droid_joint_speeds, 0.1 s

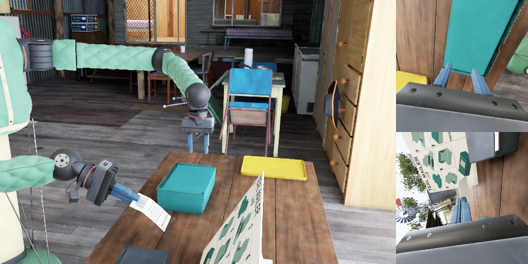R joints 57 29 -66 92 -156 38 -49, 973 20 172, 78 48 -40, -34 -21 -92, 0. L joints 85 58 -93 91 85 -82 -26, 838 439 162, 2 1 -100, -87 -49 -3, 48. Torso joints 721. Base. Camera 1682 -549 646, -62 72 -30, 76 65 1

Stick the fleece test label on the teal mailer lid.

[-0.03, -0.30, -0.01, 0.07, -0.23, 0.42, 0.15, 1.00, -0.01, -0.01, 0.00, -0.01, -0.01, 0.01, 0.00, 0.57, 0.000, 0.000, 0.000, 0.00]
